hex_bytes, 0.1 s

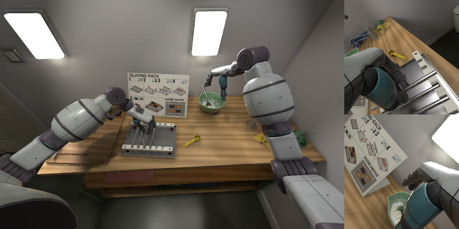R 239 444 598, 0 100 0, -43 0 90, 119, tips 21 -14 152, 30 130 154, 6 130 155. L -146 602 443, -1 100 -1, -100 0 5, 4, tips 22 -46 153, 34 -70 154, 10 -70 155. Base. Camera 725, 0 73 68, 100 0 0

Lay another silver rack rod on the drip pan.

8008008008008008000008008008008008008008008008007F4744843800800800FFF800800800800800800800800800800800800
